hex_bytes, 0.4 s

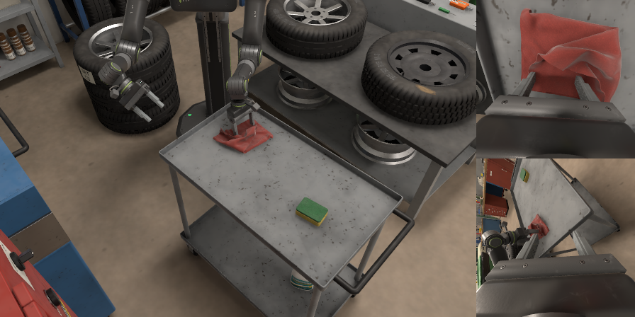R -347 1053 1156, 71 62 -34, -70 68 -22, 70. L -9 1199 1209, 11 99 -8, -75 3 -66, 80. Camera 2001, -2 76 66, 100 3 0

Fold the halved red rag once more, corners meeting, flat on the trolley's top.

8008008008008008005CE7FB7B281080B7F780326B
